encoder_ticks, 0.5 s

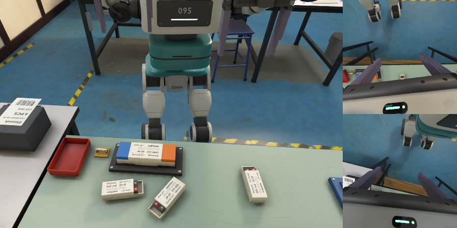R joints -13 141 52 109 -34 94 -129, 313 -198 1053, 0 0 -100, 0 100 0, 128. L joints 119 24 -81 74 -68 115 -122, 463 131 1048, 0 0 -100, 0 100 0, 128. Torso joints 205. Base. Camera 1023 -116 1341, -73 6 -68, 7 100 2
1897,3652,2636,3283,1658,3123,584,128,3396,2317,1121,2894,1270,3358,655,128,205,0,0,2048

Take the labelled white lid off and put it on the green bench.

1896,3652,2636,3282,1659,3123,584,128,3396,2316,1121,2893,1270,3358,655,128,205,123,-3,2017
